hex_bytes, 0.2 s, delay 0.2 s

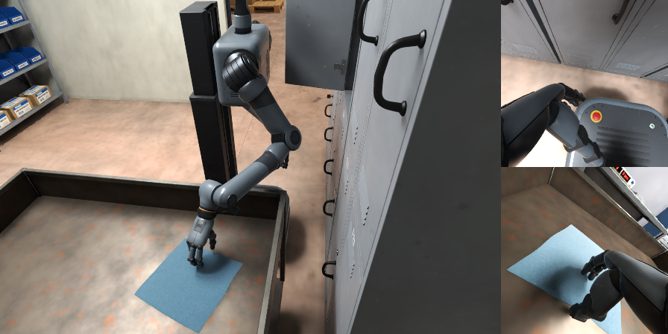R -204 882 656, -1 100 -3, -49 -3 -87, 61, tips 17 8 124, 27 85 125, 6 86 125, -13 40 67. L 91 1059 1383, -43 69 -58, -71 -66 -25, 96, tips 17 13 122, 29 -106 123, 6 -107 125, -18 -107 121. Camera 1501, -4 62 79, 100 6 0

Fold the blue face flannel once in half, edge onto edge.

7FA80D81B8197F681A5D3800800800800800800800800800800800800800800800800800800000800800800800800800800800800800800800
